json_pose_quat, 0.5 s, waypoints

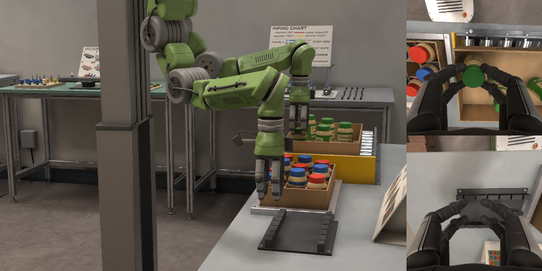R 363 -441 62, 0 -1 -100, 9 100 -1, 24, tips 19 -20 146, 18 20 146, -18 20 146, -18 -20 147. L 418 196 99, 0 1 -100, 10 100 0, 24, tips 18 18 146, 18 -22 146, -18 -22 146, -18 19 146. Base. Camera 454 -1881 474, -17 97 -19, 99 17 -1
{"right": {"position": [0.363, -0.441, 0.062], "rotation": [0.002, 0.046, 0.999, -0.003], "gripper": 0.024, "thumb": [0.019, -0.020, 0.146], "index": [0.018, 0.020, 0.146], "middle": [-0.018, 0.020, 0.146], "ring": [-0.018, -0.020, 0.147]}, "left": {"position": [0.418, 0.196, 0.099], "rotation": [0.002, -0.048, -0.999, -0.003], "gripper": 0.024, "thumb": [0.018, 0.018, 0.146], "index": [0.018, -0.022, 0.146], "middle": [-0.018, -0.022, 0.146], "ring": [-0.018, 0.019, 0.146]}, "base": [0.000, 0.000, 0.000]}

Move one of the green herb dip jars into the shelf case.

{"right": {"ring": [-0.018, -0.021, 0.146]}, "left": {"position": [0.417, 0.175, 0.171], "rotation": [0.001, -0.048, -0.999, -0.003], "gripper": 0.006, "thumb": [0.018, -0.006, 0.135], "index": [0.018, 0.013, 0.130], "middle": [-0.018, 0.012, 0.130], "ring": [-0.018, -0.014, 0.129]}}
